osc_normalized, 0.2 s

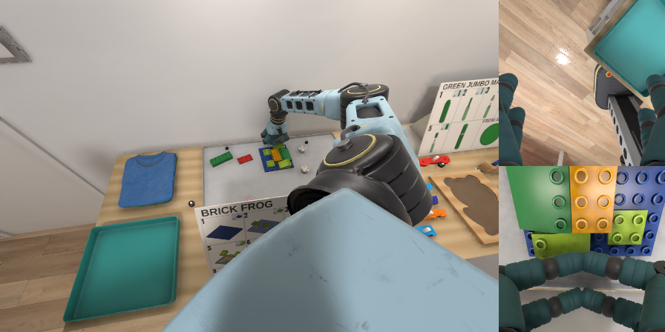R 406 -560 29, 0 0 -100, 60 80 -1, 0, tips 19 -4 108, 19 5 108, -19 5 108, -19 -5 108. L 456 341 370, 0 0 -100, 0 -100 0, 112, tips 19 66 131, 19 -66 131, -19 -66 131, -19 66 131. Base. Head -48 55. Camera 102 -54 677, 38 -43 -82, -74 -67 0

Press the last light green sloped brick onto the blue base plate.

[0.002, 0.000, -0.047, 0.000, 0.000, 0.000, 1.00, 0.000, 0.000, 0.000, 0.000, 0.000, 0.000, 0.000, 0.000, 0.000, 0.000, 0.000, 0.000, 0.000, 0.000, 0.000, 0.000, 0.000, 0.000, -1.00, 0.000, 0.000, 0.000, 0.000, 0.000, 0.000, 0.000, 0.000, 0.000, 0.000, 0.000, 0.000, 0.000, 0.000, 0.000, 0.000, 0.000]
